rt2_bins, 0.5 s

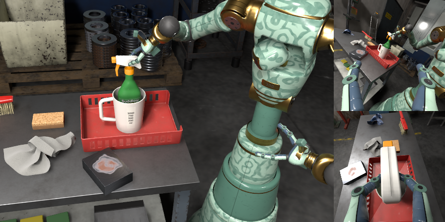R 267 -420 1124, 50 -52 -69, -72 -70 0, 17, tips 0 -13 96, 0 15 96. L 383 103 1145, -18 -98 -7, -93 15 35, 83, tips 0 50 96, 0 -49 97. Camera 1088 225 1714, -68 -41 -60, -55 83 6

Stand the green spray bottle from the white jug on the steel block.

0 136 131 200 128 128 128 248 128 128 128 128 128 128 128 128 128 128 128 128 0 128 128 128 128 128 128
